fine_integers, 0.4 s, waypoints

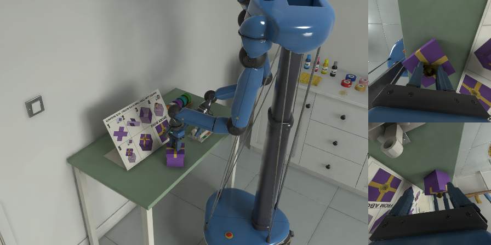R 348 -30 115, 44 56 -70, -79 62 0, 85. L 418 105 104, 0 0 -100, 77 -63 0, 32. Base. Camera 217 1659 1356, 8 -82 -57, -99 -11 1
34848,-3026,11549,-10429,21464,4396,8472,41789,10486,10423,-28372,-13468,14,3231,0,0,0

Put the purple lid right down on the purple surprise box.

34817,-3028,11554,-10429,21461,4395,8472,41787,10486,10576,-28372,-13467,9,2652,-24,1,6
